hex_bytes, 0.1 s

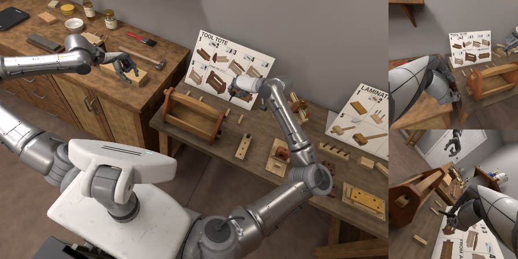R 256 730 678, -8 92 38, -88 -24 40, 4, tips 16 36 134, 17 65 135, 7 48 68, -11 46 61. L -196 695 698, 50 83 -25, -44 0 -90, 18, tips 15 -27 134, 17 -75 136, 7 -47 80, -11 -44 71. Base. Camera 1815, 9 84 54, 99 -10 0

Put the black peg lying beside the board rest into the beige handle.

8427FE7BE7B376A76BFFF800800800800800800800800800800800800800800800800800800D44800800800800800800800800800800800800800800800
